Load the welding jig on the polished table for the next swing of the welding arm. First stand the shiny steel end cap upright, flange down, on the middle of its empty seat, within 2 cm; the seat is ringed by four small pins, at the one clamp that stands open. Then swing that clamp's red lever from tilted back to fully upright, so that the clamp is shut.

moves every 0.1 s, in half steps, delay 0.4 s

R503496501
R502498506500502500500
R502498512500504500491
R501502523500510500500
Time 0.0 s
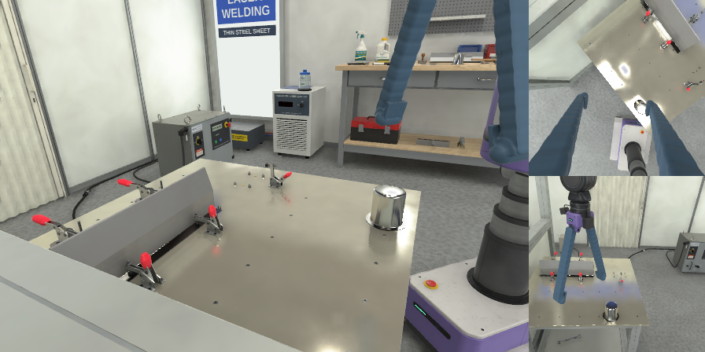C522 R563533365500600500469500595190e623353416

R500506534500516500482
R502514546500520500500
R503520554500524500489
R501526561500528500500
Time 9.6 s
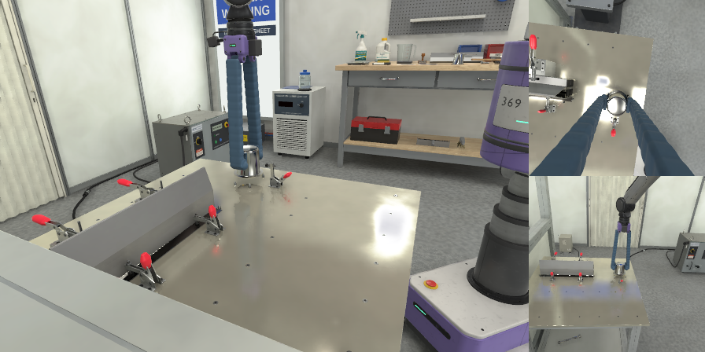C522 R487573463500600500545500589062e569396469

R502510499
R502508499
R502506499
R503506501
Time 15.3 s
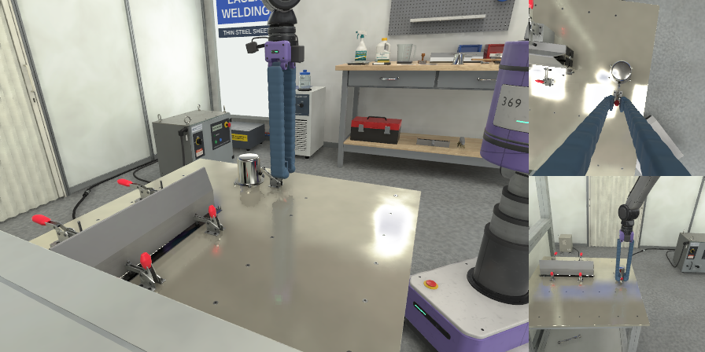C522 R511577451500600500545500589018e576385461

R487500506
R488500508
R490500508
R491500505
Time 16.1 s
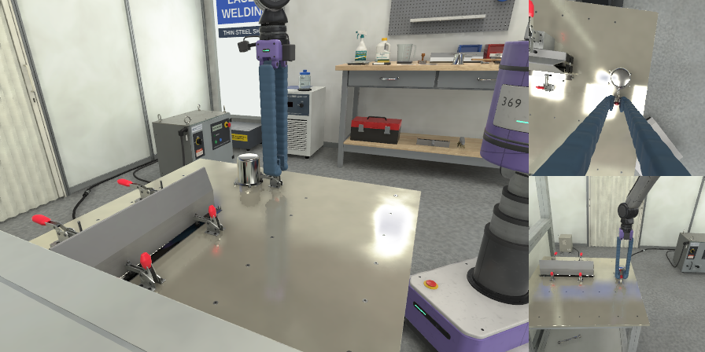C522 R506576454500600500545500589018e575387463

hold
R499498503500500500528
hold
hold
hold
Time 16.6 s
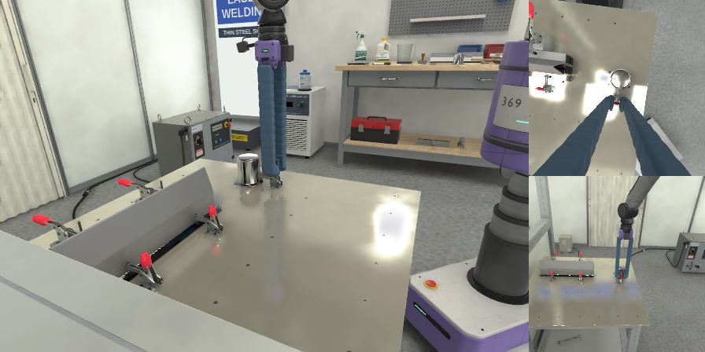C522 R506576454500600500545500589017e574387463

hold
hold
R502494499500500500515
R503486501
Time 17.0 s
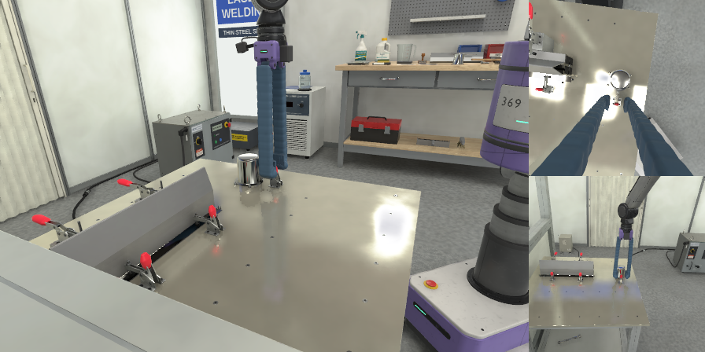C522 R505577454500600500545500589046e574388464

R503474501500500500536
R504460499
R503448497500500500526
R506438498
R510434497500500500527
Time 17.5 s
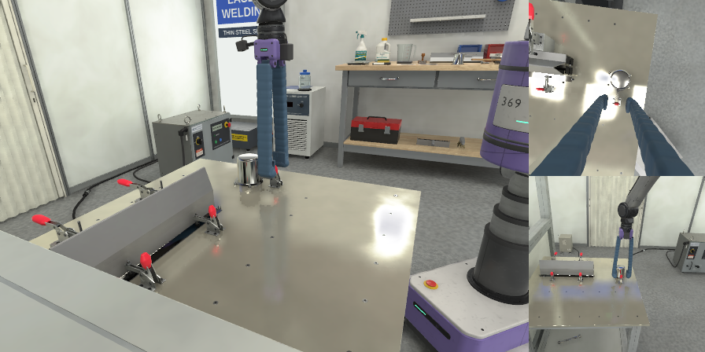C522 R506575454500600500545500589067e574387463

R515430493
R518430490502500499527
R520432491501500497500
R522438491499500498527
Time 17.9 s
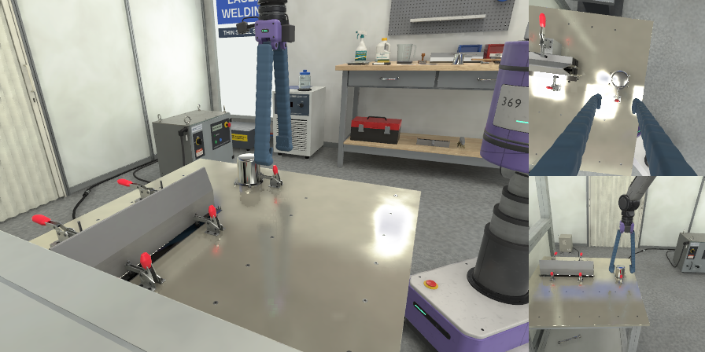C522 R506564454500600500545500589109e579380464

R520444489499500498500
R518454492499500498528
R513468494
R508482498
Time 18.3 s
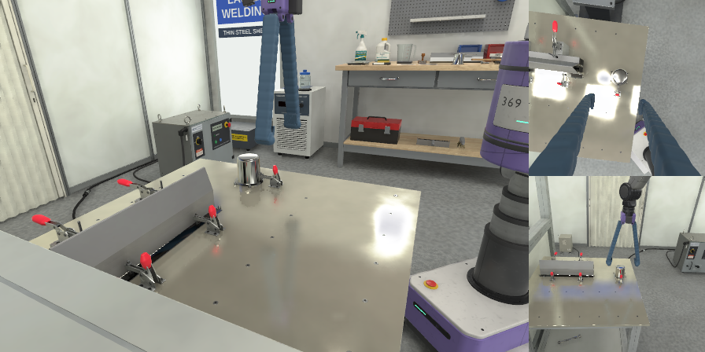C522 R510550452499600500545500589152e586369463

hold
hold
hold
hold
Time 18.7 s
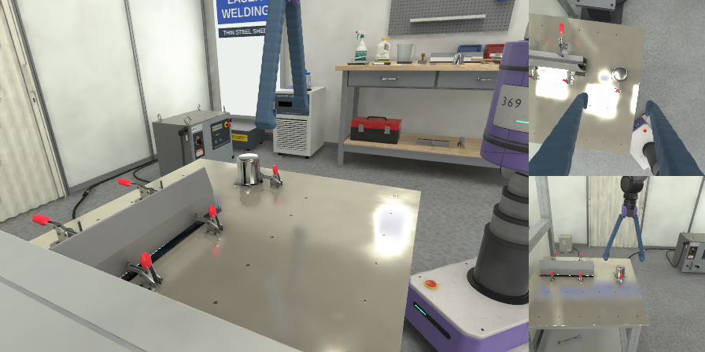C522 R513542450499600500545500589190e592363463

hold
hold
hold
hold
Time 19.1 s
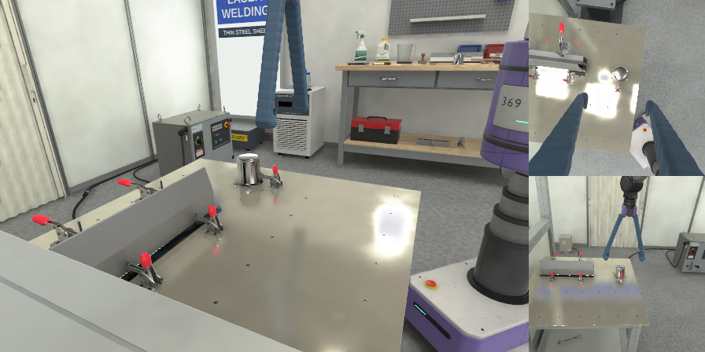C522 R513542450500600500545500589190e592362463

hold
hold
hold
hold
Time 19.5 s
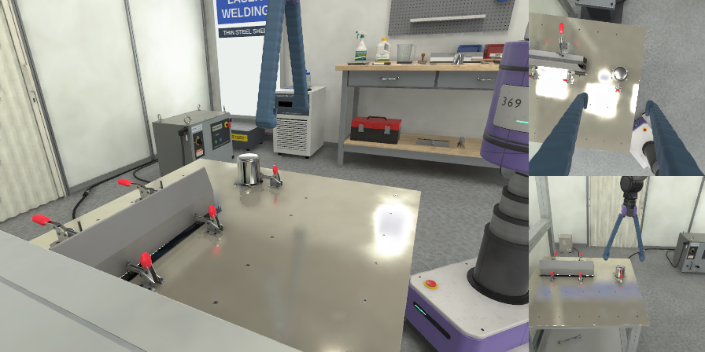C522 R513542450500600500545500589190e592363463

hold
hold
hold
hold
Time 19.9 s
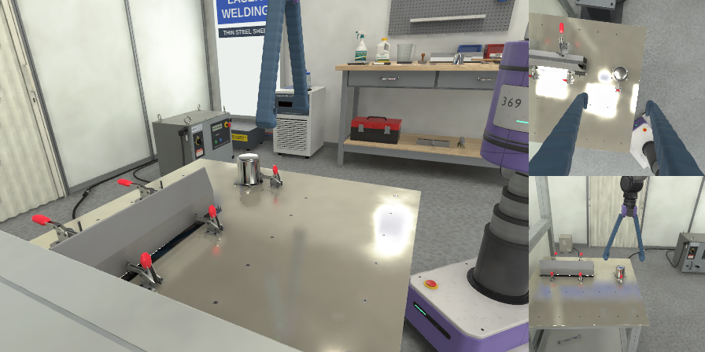C522 R513542450500600500545500589190e592363463

done
